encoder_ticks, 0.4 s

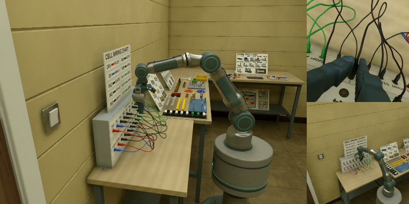R joints -19 27 76 -4 74 10, 611 177 201, 6 -5 -100, -17 98 -6, 9. Torso joints 28. Base. Camera 124 1365 716, 30 -89 -34, -95 -32 0
1836,2354,2915,1999,2893,2160,9,28,0,0,2048

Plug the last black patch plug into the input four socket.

1838,2387,2869,1993,2903,2177,5,28,0,0,2048
